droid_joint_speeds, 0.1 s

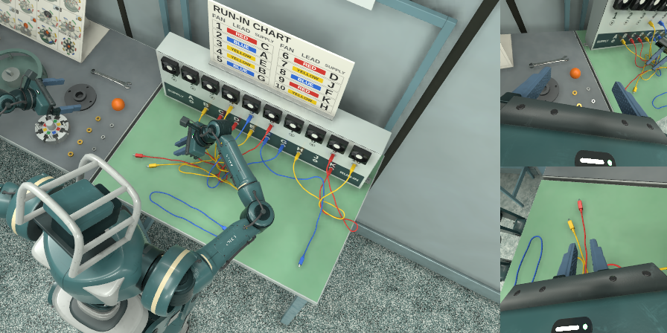R joints 75 20 -74 78 -69 76 -62, 468 42 89, -28 62 -73, 91 41 0, 24. L joints 79 111 -75 120 -60 38 -28, 415 413 211, 75 -39 -53, -46 -89 0, 110. Torso joints 359. Base. Camera -130 -476 1593, 39 16 -90, 47 -88 4

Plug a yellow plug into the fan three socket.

[-0.14, -0.19, -0.03, -0.18, 0.09, 0.24, -0.55, 0.78, 0.00, 0.00, 0.01, 0.01, -0.01, 0.00, 0.01, 0.00, 0.000, 0.000, 0.000, 0.00]
